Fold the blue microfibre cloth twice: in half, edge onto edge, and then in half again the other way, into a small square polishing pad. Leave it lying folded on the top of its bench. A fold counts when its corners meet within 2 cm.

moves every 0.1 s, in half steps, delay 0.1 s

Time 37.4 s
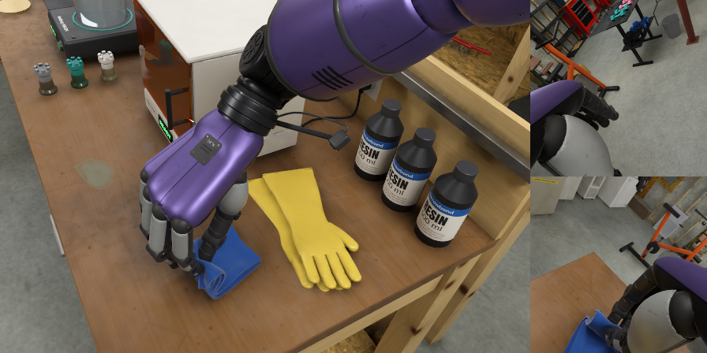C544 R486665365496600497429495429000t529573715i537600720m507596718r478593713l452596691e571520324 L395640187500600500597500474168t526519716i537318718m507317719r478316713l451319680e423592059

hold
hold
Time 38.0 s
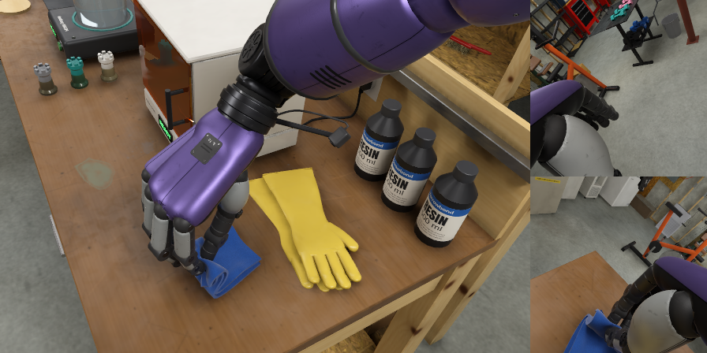C544 R486665365497600498429496429000t529573715i537600720m507596718r478592713l452596691e570520324 L395640187500600500597500474168t526519716i537318718m507317719r478316713l451319680e423592059

R523498514500492500500e456524504
R518500511500494500500e456524504
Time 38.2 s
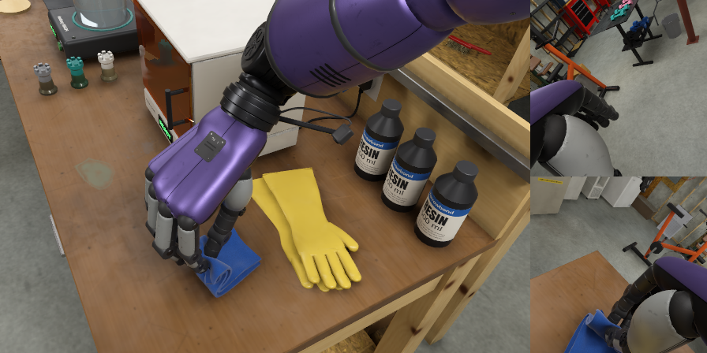C544 R488665367497600498431496427000t529573715i537600720m507596718r478592713l452596691e568520324 L395640187500600500597500474168t526519716i537318718m507317719r478316713l451319680e423592059

R510498505e460522503
hold
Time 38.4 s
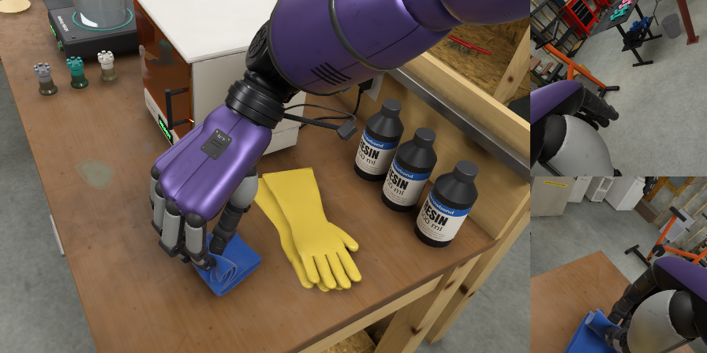C544 R490665368497600497432496426000t529573715i537600720m507596718r478592713l452596691e567520324 L395640187500600500597500474168t526519716i537318718m507317719r478316713l451319680e423592059

hold
hold
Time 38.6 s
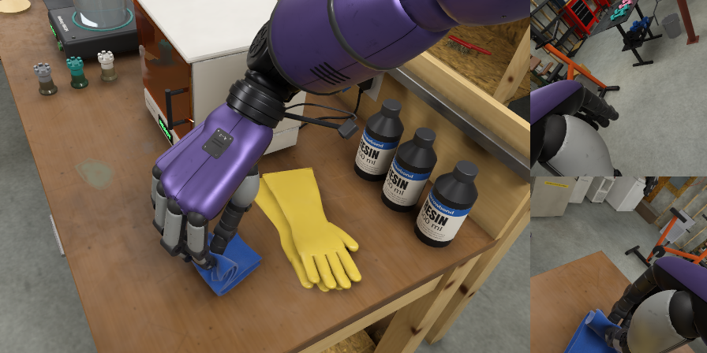C544 R490665368497600497433496426000t529573715i537600720m507596718r478592713l452596691e566521324 L395640187500600500597500474168t526519716i537318718m507317719r478316713l451319680e423592059

hold
hold
